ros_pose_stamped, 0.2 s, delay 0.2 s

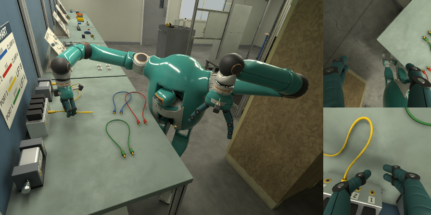R 482 -382 94, 1 -1 -100, 31 95 0, 26, tips 0 -22 145, 12 21 147, -12 21 146. L 398 269 244, 0 0 -100, 0 -100 0, 126, tips 0 75 145, 12 -74 147, -12 -74 147. Base. Camera 963 285 629, -79 -31 -53, -43 90 12
right_pose: {position: {x: 0.4824, y: -0.3823, z: 0.0937}, orientation: {x: 0.157, y: 0.988, z: -0.003, w: 0.005}}
right_gripper: {position: 0.0264}
right_thumb: {thumb_x: 0.0000, thumb_y: -0.0223, thumb_z: 0.1453}
right_index: {index_x: 0.0115, index_y: 0.0212, index_z: 0.1467}
right_middle: {middle_x: -0.0115, middle_y: 0.0212, middle_z: 0.1465}
left_pose: {position: {x: 0.3984, y: 0.2687, z: 0.2443}, orientation: {x: 1.000, y: 0.001, z: 0.001, w: 0.000}}
left_gripper: {position: 0.1261}
left_thumb: {thumb_x: 0.0000, thumb_y: 0.0751, thumb_z: 0.1454}
left_index: {index_x: 0.0115, index_y: -0.0741, index_z: 0.1465}
left_middle: {middle_x: -0.0115, middle_y: -0.0741, middle_z: 0.1465}
base: {forward: 0.0000, left: 0.0000, turn_left: 0.000}

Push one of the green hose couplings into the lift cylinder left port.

right_pose: {position: {x: 0.4859, y: -0.2778, z: 0.0881}, orientation: {x: -0.065, y: 0.998, z: -0.002, w: 0.003}}
right_gripper: {position: 0.0263}
right_thumb: {thumb_x: 0.0000, thumb_y: -0.0221, thumb_z: 0.1452}
right_index: {index_x: 0.0115, index_y: 0.0214, index_z: 0.1468}
right_middle: {middle_x: -0.0115, middle_y: 0.0211, middle_z: 0.1465}
left_pose: {position: {x: 0.3985, y: 0.2688, z: 0.2441}, orientation: {x: 1.000, y: 0.001, z: 0.001, w: 0.000}}
